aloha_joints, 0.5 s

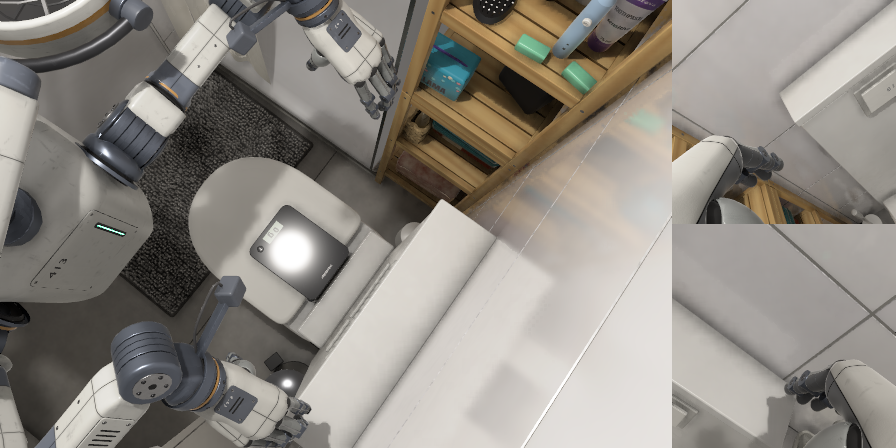R joints 118 14 -77 89 -99 101 -107, 442 22 1128, 0 0 -100, 100 0 0, 96, tips 15 -12 123, 21 106 124, 4 106 125, -13 107 122, -28 104 102. L joints -35 85 98 104 95 -115 10, 279 421 1131, 0 0 -100, -100 0 0, 96, tips 15 12 123, 21 -106 124, 4 -106 125, -13 -107 122, -28 -104 102. Torso joints 497. Camera 456 157 1840, -10 13 -99, 81 59 0
[-0.609, 1.479, 1.705, 1.816, 1.656, -2.013, 0.169, 1.00, 0.015, 0.012, 0.123, 0.021, -0.106, 0.124, 0.004, -0.106, 0.125, -0.013, -0.107, 0.122, -0.028, -0.104, 0.102, 2.068, 0.246, -1.336, 1.555, -1.721, 1.765, -1.864, 1.00, 0.015, -0.012, 0.123, 0.021, 0.106, 0.124, 0.004, 0.106, 0.125, -0.013, 0.107, 0.122, -0.028, 0.104, 0.102, 0.497]

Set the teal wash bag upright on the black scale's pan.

[-0.612, 1.106, 1.598, 2.066, 1.481, -1.698, 0.052, 1.00, 0.015, 0.012, 0.123, 0.021, -0.106, 0.124, 0.004, -0.106, 0.125, -0.013, -0.107, 0.122, -0.028, -0.104, 0.102, 2.065, 0.249, -1.337, 1.559, -1.722, 1.763, -1.862, 1.00, 0.015, -0.012, 0.123, 0.021, 0.106, 0.124, 0.004, 0.106, 0.125, -0.013, 0.107, 0.122, -0.028, 0.104, 0.102, 0.497]
